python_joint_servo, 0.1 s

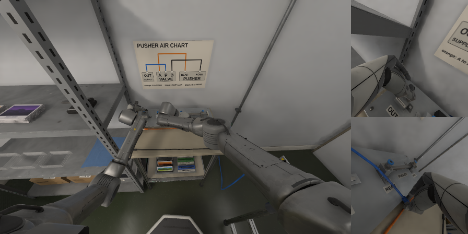R joints 69 1 -83 44 43 -99 121, 717 -32 23, -8 -16 -98, 47 -88 11, 2, tips 16 36 135, 17 61 136, 7 48 72, -11 44 64. L joints 23 13 -8 88 -11 -51 99, 788 288 118, 69 -45 -56, -53 -85 2, 5, tips 17 -35 122, 19 -66 124, 7 -47 80, -11 -44 71. Torso joints 817. Base. Head 3 44. Camera 138 7 670, 72 4 -70, 5 -100 0
right.servo_j([1.201, 0.010, -1.449, 0.767, 0.749, -1.736, 2.117])
right.gripper.move(0.002)
right.move_thumb(0.016, 0.036, 0.135)
right.move_index(0.017, 0.061, 0.136)
right.move_middle(0.007, 0.048, 0.072)
right.move_ring(-0.011, 0.044, 0.064)
left.servo_j([0.400, 0.219, -0.134, 1.534, -0.199, -0.886, 1.724])
left.gripper.move(0.005)
left.move_thumb(0.017, -0.035, 0.122)
left.move_index(0.019, -0.066, 0.124)
left.move_middle(0.007, -0.047, 0.080)
left.move_ring(-0.011, -0.044, 0.071)
torso.move(0.817)
base.move(0.000, 0.000, 0.000)
head.move(0.054, 0.769)

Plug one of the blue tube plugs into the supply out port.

right.servo_j([1.194, 0.041, -1.441, 0.836, 0.737, -1.761, 2.128])
right.gripper.move(0.000)
right.move_thumb(0.017, 0.047, 0.133)
right.move_index(0.018, 0.052, 0.134)
left.servo_j([0.399, 0.219, -0.134, 1.537, -0.199, -0.887, 1.723])
left.move_index(0.019, -0.065, 0.124)
